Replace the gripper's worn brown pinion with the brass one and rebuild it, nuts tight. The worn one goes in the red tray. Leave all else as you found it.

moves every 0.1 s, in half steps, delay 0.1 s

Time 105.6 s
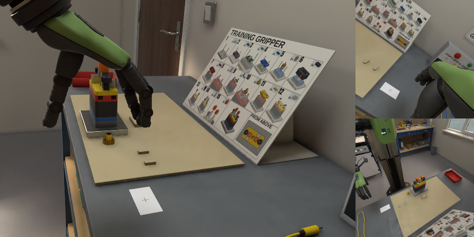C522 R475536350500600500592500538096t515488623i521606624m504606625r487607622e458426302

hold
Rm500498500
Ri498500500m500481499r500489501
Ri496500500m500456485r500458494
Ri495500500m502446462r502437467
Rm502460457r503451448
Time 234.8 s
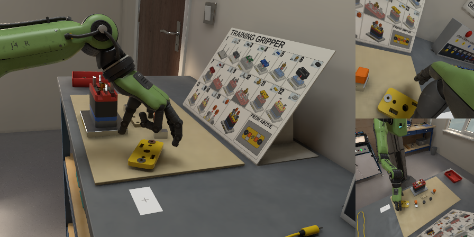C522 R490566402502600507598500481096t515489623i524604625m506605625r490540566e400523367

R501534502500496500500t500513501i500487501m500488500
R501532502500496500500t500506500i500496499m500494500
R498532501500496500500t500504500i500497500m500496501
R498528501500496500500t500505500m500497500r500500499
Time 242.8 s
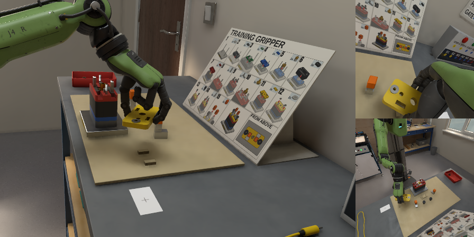C522 R484552409502600508599500483048t515513624i524576625m506577625r490542557e399524368

R459446556501480502500
R454460562501476502500
R449472568500472500500
R446486569500470500500
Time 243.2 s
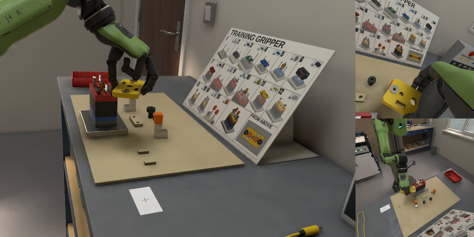C522 R474543421500600508600500500048t515513624i524576625m506577625r490543556e397526375

R446494571500468500500
R446500571501466502500
R446504571501468502500
R452504563500470500500
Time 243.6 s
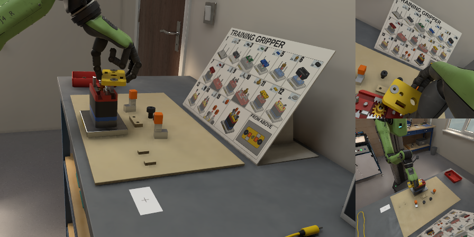C522 R463543436498600508597500524048t515513624i524576625m506577625r490543556e390529384

R460504554500474500500
R474502533500484500500
R489500514
hold
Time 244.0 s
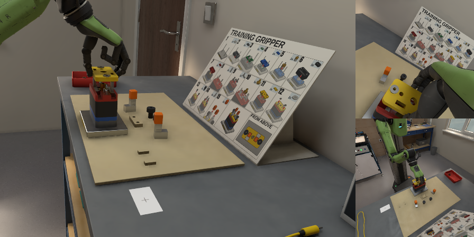C522 R457543443497600507593500536048t515513624i524576625m506577625r490543556e386530389

hold
hold
hold
R499500502
R497500503
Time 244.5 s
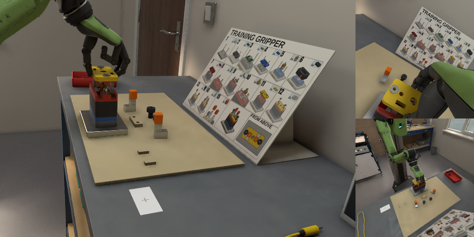C522 R457543443497600507593500536048t515513624i524576625m506577625r490543556e386530389

hold
R498498501500500500500
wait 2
R500506500
R499512498
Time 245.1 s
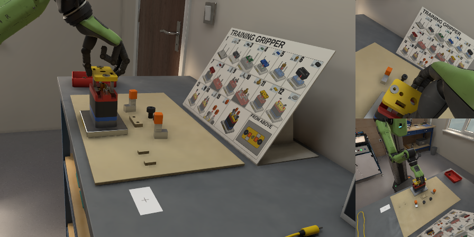C522 R457543443497600507593500536048t515513624i524576625m506577625r490543556e386530389

R499514498
R500512500
R498512501
R498510501
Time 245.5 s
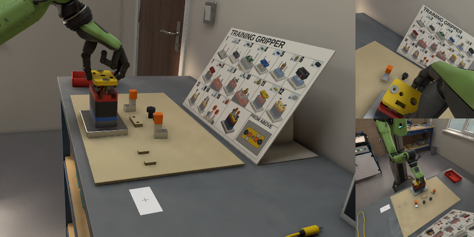C522 R457547443497600507593500536048t515513624i524576625m506577625r490543556e384531388

R498508501
R498508501
R500508500
R500506500
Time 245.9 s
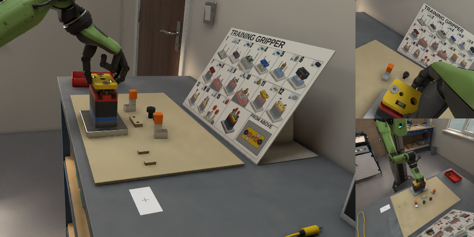C522 R457549443497600508593500536048t515513624i524576625m506577625r490543556e384531388

R500506500
R502508501
R501508502498498501500
R497508503i498486498m500487497
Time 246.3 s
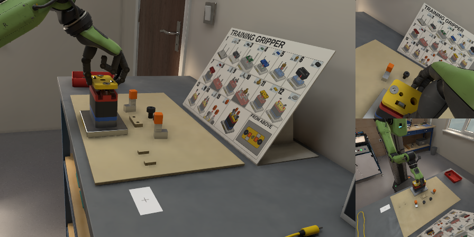C522 R457549443497600508593500537048t515513624i524576625m506576625r490543556e384531388

R496508501
R495510497
R499510496501502502500
R501512498
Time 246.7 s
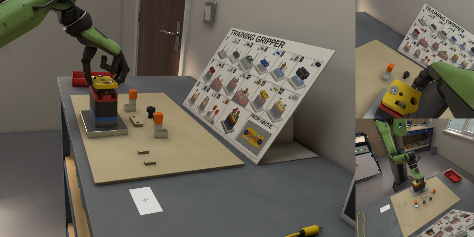C522 R457549443498600507593499537048t515513624i523577625m506577625r490543556e384531388

R502512499
R501512502
R499514502
R498516501498498501500
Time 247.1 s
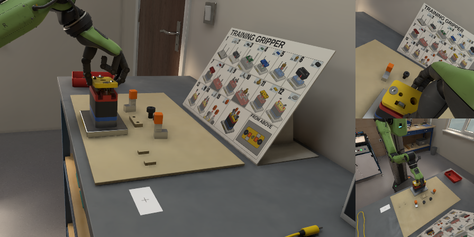C522 R457549443498600508593499537048t515513624i523576625m506576625r490543556e384531388

R498518501
R498520501499500502500
R498522499
R499524498
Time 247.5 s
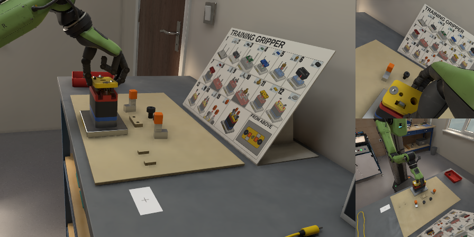C522 R457549443498600508593499537048t515513624i523576625m506576625r490543556e383531388

hold
Ri499485497m500493499
Ri499487497m500499501
R501506502
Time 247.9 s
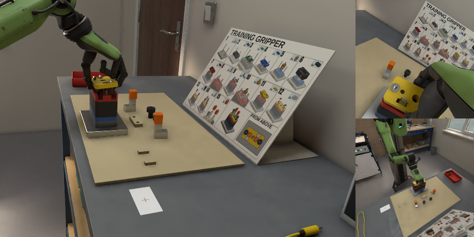C522 R457552443497600507593500537041t515516624i523574625m506569623r490543556e383532387

Rt501519497i499490498
R501504502t500507499i500497499m500499500
R501500502t500499500i500501500m500501500
Rt500498500i500502500m500502500
R501498502t500497500i500503501m500504501
Rt500497500i500504500m500505501
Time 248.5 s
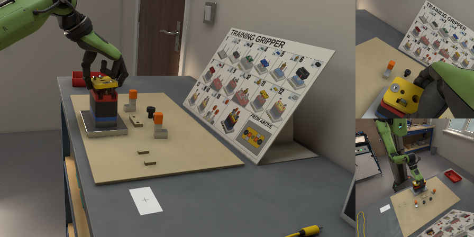C522 R457552443497600507593500537046t515513624i523577625m506569622r490543556e383532388

Rt500489500i500512500m500519502r500498504
R501494502t500491500i501512500m500525502r500497506
R500490500m500526501r500498508
R500488500t500499500m500508500
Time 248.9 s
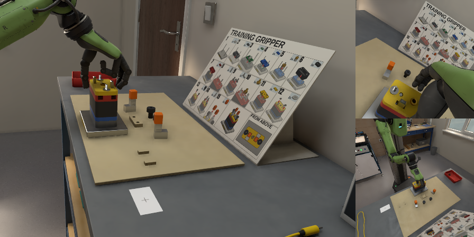C522 R457550443497600507593500537073t515503624i524589625m506594625r490540562e383531388

R500488500m500497500r500500504
R500490500m500494501
R500496500m500496501
hold
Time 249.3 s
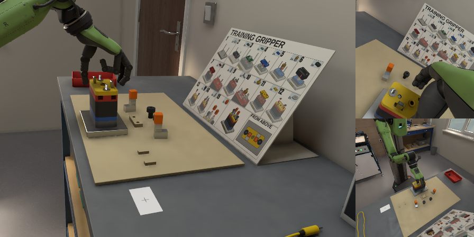C522 R457548443497600507593500537072t515503624i524590625m506591625r490540566e384531388

hold
R507478502
R520458504498502499500
R552456507498504499500
R583472511496506499500
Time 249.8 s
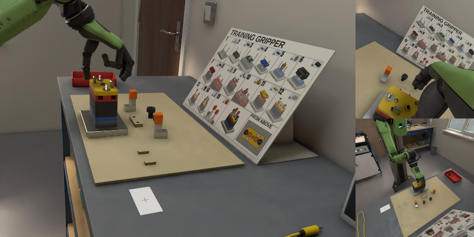C522 R460543444498600506593500536072t515503624i524590625m506590625r490540566e390528391

R596496515496506499500
R596520515498504499500
R589542511497502497500
R580558509497500497500
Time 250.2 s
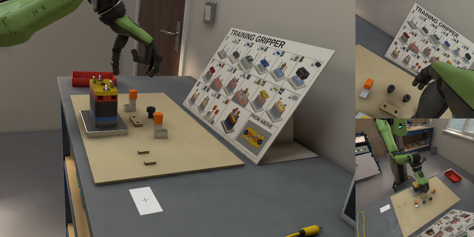C522 R480544447498600504594501533072t515503624i524590625m506590625r490540566e403517396

R562570506497496497500
R543576504497494497500
R523572501497494497500
R508560500
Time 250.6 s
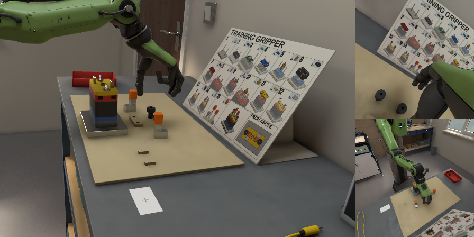C522 R492558448499600500594501535072t515503624i524590625m506590625r490540566e408511400

R500534500499498498500
hold
hold
hold
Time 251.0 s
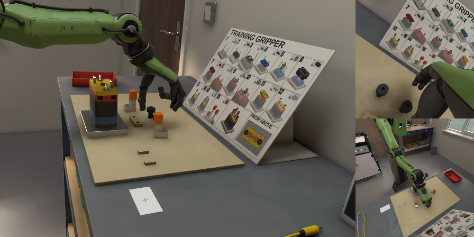C522 R493564448500600500593500537072t515503624i524590625m506590625r490540566e408511400

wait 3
R499500498
hold
R500500500
hold
R501502502t500505500i500496500m500496500
R500518500t500513500i500488500m500488500
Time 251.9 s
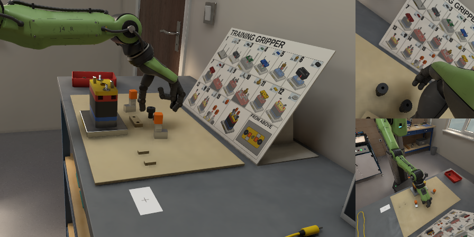C522 R493565448500600500593500537072t515503624i524590625m506590625r490540566e408511400

R499534496t500513500i500488500m500488500
R497538497500498500500t500501500i500499500m500499500
R498530501t501507500i500497500m500497499r500500499
R500516500t500501500i500496500m500496500r500500501
